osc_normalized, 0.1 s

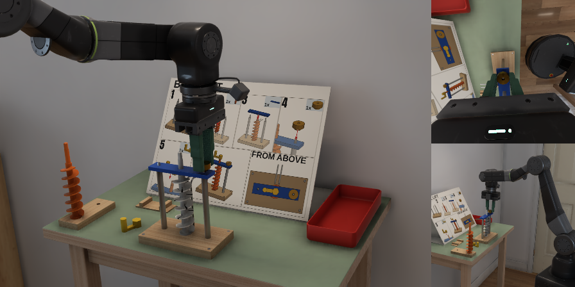R 619 -32 178, 0 0 -100, -96 -28 0, 27. Camera -67 -748 531, 68 67 -31, 69 -72 -5

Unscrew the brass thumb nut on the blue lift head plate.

[-0.004, 0.005, 0.001, 0.007, -0.008, 0.325, 1.00]
